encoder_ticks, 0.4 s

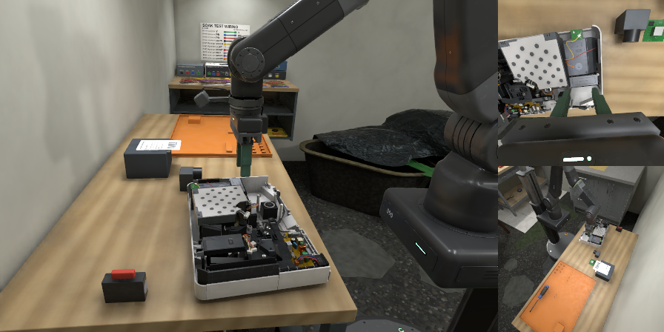R joints 1 37 91 0 52 -8, 532 -72 110, 0 0 -100, 13 -99 0, 41. Torso joints 490. Camera 566 523 379, -7 -91 -41, -100 6 5
2057,2468,3081,2046,2645,1953,41,490

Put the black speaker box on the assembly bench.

1995,2421,3190,2045,2582,1998,38,490
